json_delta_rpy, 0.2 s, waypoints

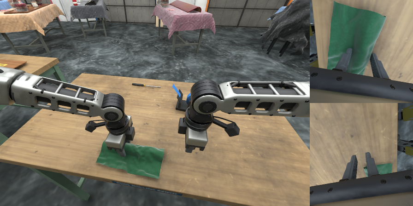R 351 -98 931, 0 0 -100, -99 13 0, 21. L 368 128 869, -1 -1 -100, 99 -12 0, 46. Base. Camera 123 4 1327, 73 3 -68, 5 -100 0

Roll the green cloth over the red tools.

{"right": {"position": {"x": -0.1, "y": 0.5, "z": 0.0}, "rotation": {"roll": 0.1, "pitch": -0.2, "yaw": -0.1}}, "left": {"position": {"x": -1.0, "y": -0.1, "z": 1.0}, "rotation": {"roll": 0.1, "pitch": -0.7, "yaw": 0.0}, "grip": 0.36}, "base": {"forward": -0.5, "left": 0.0, "turn_left": 0.0}}
